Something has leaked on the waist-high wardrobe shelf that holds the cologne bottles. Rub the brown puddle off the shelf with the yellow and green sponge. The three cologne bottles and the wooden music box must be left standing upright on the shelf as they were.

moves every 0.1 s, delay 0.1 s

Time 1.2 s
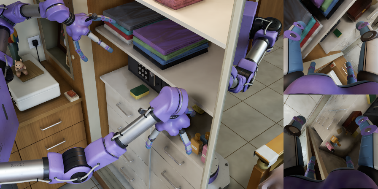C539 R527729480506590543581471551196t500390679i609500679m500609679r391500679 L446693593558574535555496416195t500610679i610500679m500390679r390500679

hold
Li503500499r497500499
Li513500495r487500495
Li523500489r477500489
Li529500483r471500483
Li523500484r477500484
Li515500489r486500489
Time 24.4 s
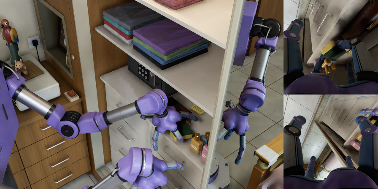C539 R513763444524589538585462536196t500390679i609500679m500609679r391500679 L538774522539590519455500589045t500533678i616500677m500468677r385500677

L501474500
L500491500
L500500500
hold
L499499502
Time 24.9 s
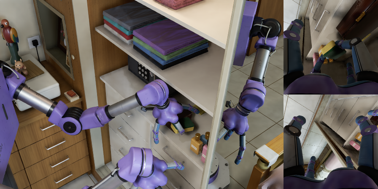C539 R513763444524589538585462536196t500390679i609500679m500609679r391500679 L538765522539590519455500589045t500533678i616500677m500468677r385500677

L493496509501499498500
L485493519502499497500
L476491530502498496500
L471492539502498497500
L470495544502497498500
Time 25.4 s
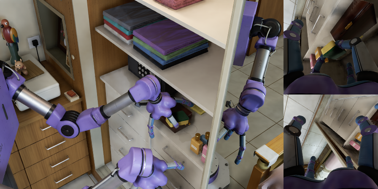C539 R513763444524589538585462536196t500390679i609500679m500609679r391500679 L531761532543588522454500589045t500533678i616500677m500468677r385500677

L471498545501497498500
L469500545501497499500
L466500545501497499500
L467501544501496499500
L469502545501496499500
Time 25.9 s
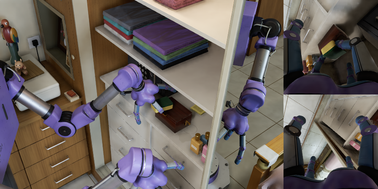C539 R513763444524589538585462536196t500390679i609500679m500609679r391500679 L514760555546585526449501586045t500533678i616500677m500468677r385500677

L470503545501497500500
L469505545501497500500
L469509544501496500500
L470513544501496499500
L473518546500496500500
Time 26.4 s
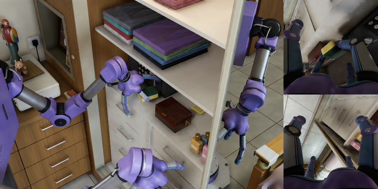C539 R513763444524589538585462536196t500390679i609500679m500609679r391500679 L497763578545584531444500583045t500533678i616500677m500468677r385500677

L475522547500497500500
L475524546500497500500
L474525543500497500500
L479528538500497499500
L486530532
